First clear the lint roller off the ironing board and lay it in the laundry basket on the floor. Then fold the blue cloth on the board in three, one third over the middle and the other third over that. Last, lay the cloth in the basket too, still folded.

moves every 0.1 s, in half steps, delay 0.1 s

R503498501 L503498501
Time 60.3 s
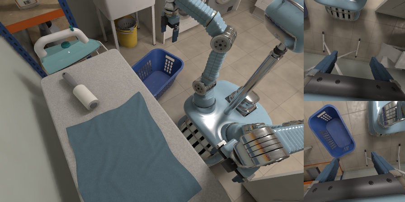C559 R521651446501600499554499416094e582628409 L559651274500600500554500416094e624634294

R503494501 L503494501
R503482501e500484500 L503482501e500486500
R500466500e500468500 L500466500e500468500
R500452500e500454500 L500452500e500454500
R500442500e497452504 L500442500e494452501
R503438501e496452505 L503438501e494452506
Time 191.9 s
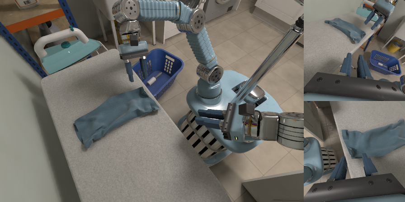C559 R485622346511583446410485460045e539609412 L533618304420547538542499591020e658606294

R518502479536494519500
R518504479536494519505
R517506477535492517500
R515504478532494516500
R513504481526496513500
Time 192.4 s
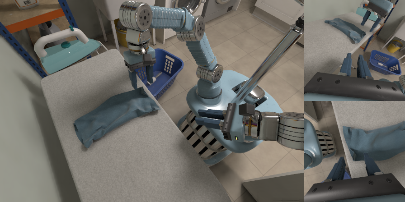C559 R489623340500596474414486450054e539610398 L533618304420547538542499591020e658606294

R510502490518498511500
R507502496509498504500
R503498501503498501505
hold
R501498502500500500500
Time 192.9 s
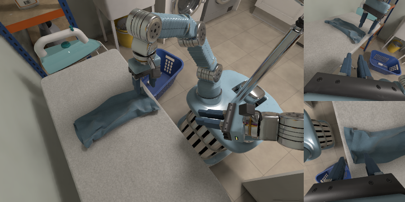C559 R490624337495599484416487447059e539610394 L533618304420547538543499591020e658606294

R503498501500500500497
hold
hold
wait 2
R499498503
hold
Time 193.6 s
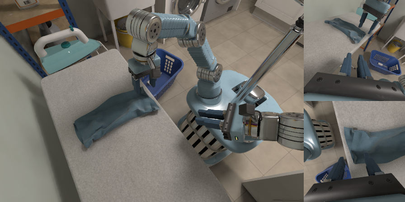C559 R490624337495599484416487447056e539610394 L533618304420547538543499591020e658606294

R499498503
hold
hold
R505512493509506500493
R506526483517510497490
R507542480520512498500
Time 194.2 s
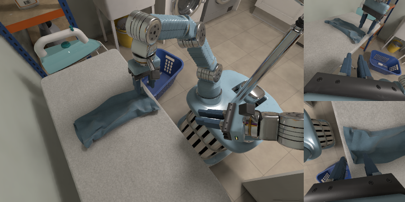C559 R490627336496599490414491449046e539611391 L533618304420547538543499591020e658606294

R507544487515510498500
R504540495509506500500
R503530496
R500520500
R501514502
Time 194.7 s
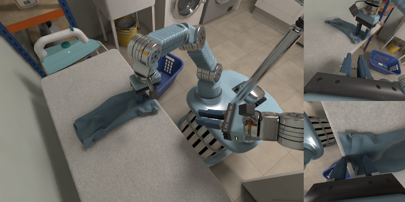C559 R491636334496600498412495453046e539611391 L533618304420547538543499590020e658606294

hold
hold
hold
R498502501500500500494
R496502497500500500488
R496502497
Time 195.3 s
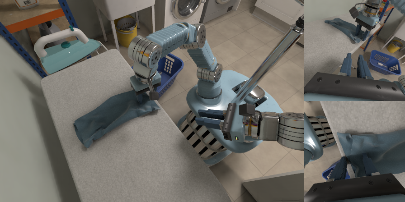C559 R491637334495600497412494453035e539611392 L533618304420547538543499591020e658606294

R496502497502500499492
R494502497
R495502496501500497495
R494502497
R495504496500500500494
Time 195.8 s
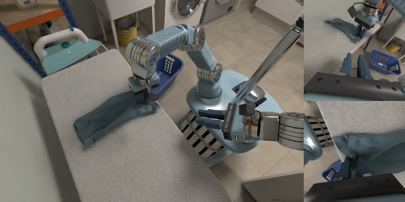C559 R489637333496600497412495453021e537612389 L533618304420547538543499591020e658606294

R493504495
R494504497500500500494
R493504495
R494504497499500498496
R494504497
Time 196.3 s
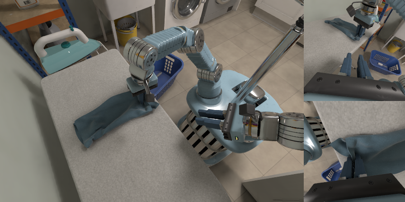C559 R488637332496600497412495453008e536613387 L533618304420547538543499591020e658606294

R494504497
hold
R495504498
hold
hold
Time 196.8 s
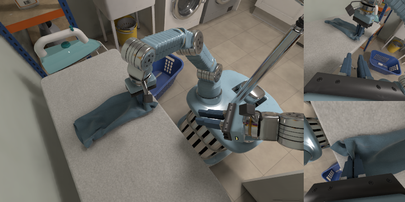C559 R487637331497600497412495453008e536614386 L533618304420547538543499591020e658606294

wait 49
R498492501498498508500
R497476504493498516500
R498456505487498526500
R498440508483498530500
R498434505479496532500
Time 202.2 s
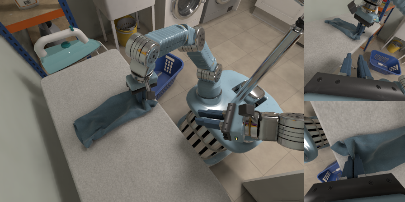C559 R486632332485598491414482453007e541609393 L533618304420547538543499590020e658606294

R498438505479496532500
R500452504485496527500
R500466504488498520500
R499480503
hold
